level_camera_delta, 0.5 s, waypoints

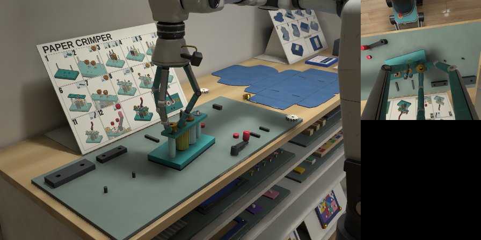R -24 374 828, -1 100 -2, -98 -1 -19, 23, tips 0 -18 200, 16 8 200, -15 9 200. Base. Camera 485, 0 40 92, 100 1 0

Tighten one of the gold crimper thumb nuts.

R500500500500611500482t500518494i478489491m519488492 B500500500
